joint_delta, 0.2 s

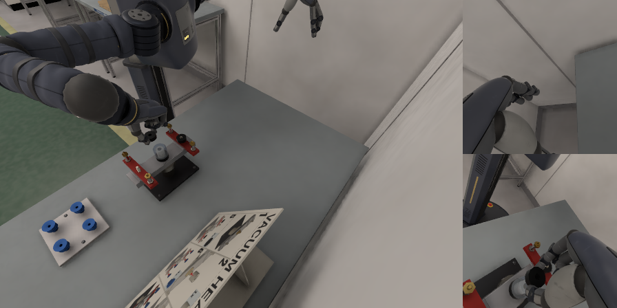R joints 76 121 -71 105 136 -102 -98, 206 -508 182, 0 1 -100, 1 100 1, 13, tips 16 27 124, 15 65 125, 6 45 62, -10 42 56, -22 41 51. L joints 111 4 -79 85 -107 98 -102, 523 -84 313, 0 0 -100, -100 0 0, 96, tips 15 12 123, 21 -106 124, 4 -106 125, -13 -107 122, -28 -104 102. Torso joints 623. Base. Camera 487 -830 587, -12 61 -78, 97 23 3

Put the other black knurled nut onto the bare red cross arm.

R495506490429487473466487t501511498i501489497m500499501r500500500l500500500 L500499500499500500499500
